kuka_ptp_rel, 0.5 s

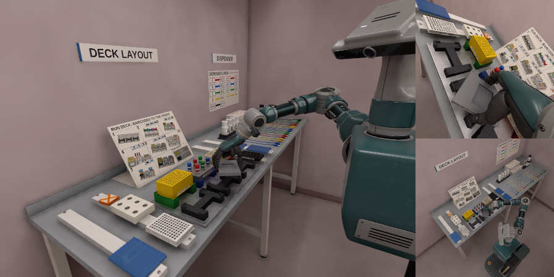R joints 121 64 -123 117 85 -45 22, 514 -176 102, 1 -1 -100, 83 55 0, 80, tips 15 1 124, 23 96 125, 6 96 125, -10 42 56, -22 42 51. Torso joints 596. Base. Camera 132 559 489, 52 -80 -30, -84 -54 -4

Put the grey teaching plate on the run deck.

PTP_REL {A1 -2.14, A2 11.68, A3 0.98, A4 -2.01, A5 -13.73, A6 -7.87, A7 15.24}
GRIP(65.0)
SET_thumb({thumb_x -2.2, thumb_y 0.2, thumb_z 0.1})
